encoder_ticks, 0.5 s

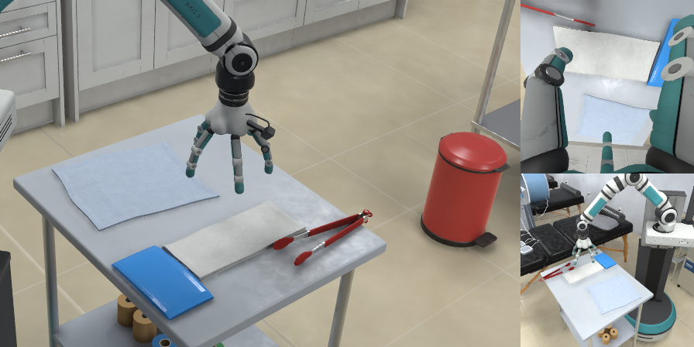R joints 71 38 99 0 43 -159, 243 -524 186, 0 0 -100, 3 100 0, 157, tips 0 -86 147, 113 -37 129, 51 70 147, -51 70 147, -113 -37 129. Torso joints 788. Camera -1278 -594 1179, 83 0 -55, 6 -99 9
2853,2484,3171,2048,2537,238,157,0,-86,147,113,-37,129,51,70,147,-51,70,147,-113,-37,129,788

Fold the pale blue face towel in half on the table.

2826,2428,3330,2045,2431,399,121,0,-71,147,113,-37,129,38,53,147,-38,53,147,-113,-37,129,788
